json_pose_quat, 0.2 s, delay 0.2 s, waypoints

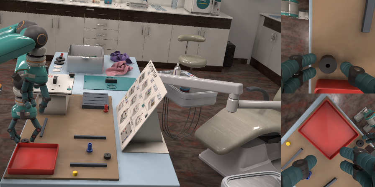R 393 -351 225, 0 0 -100, -75 66 0, 34, tips 0 -26 146, 12 25 147, -12 25 147. L 331 -237 35, 0 0 -100, 100 1 0, 35, tips 0 27 145, 12 -25 146, -12 -25 146. Base. Camera 571 -1431 720, 14 92 -37, 99 -11 10
{"right": {"position": [0.393, -0.351, 0.225], "rotation": [0.002, 0.410, -0.912, 0.000], "gripper": 0.034, "thumb": [0.000, -0.026, 0.146], "index": [0.012, 0.025, 0.147], "middle": [-0.012, 0.025, 0.147]}, "left": {"position": [0.331, -0.237, 0.035], "rotation": [0.001, -0.702, -0.712, 0.000], "gripper": 0.035, "thumb": [0.000, 0.027, 0.145], "index": [0.012, -0.025, 0.146], "middle": [-0.012, -0.025, 0.146]}, "base": [0.000, 0.000, 0.000]}

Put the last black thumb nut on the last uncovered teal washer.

{"right": {"rotation": [0.002, 0.411, -0.912, -0.004]}, "left": {"position": [0.332, -0.237, 0.029], "rotation": [0.004, -0.703, -0.711, 0.003], "gripper": 0.022, "thumb": [0.000, 0.020, 0.145], "index": [0.012, -0.019, 0.146], "middle": [-0.012, -0.018, 0.146]}, "base": [0.000, 0.001, -0.001]}
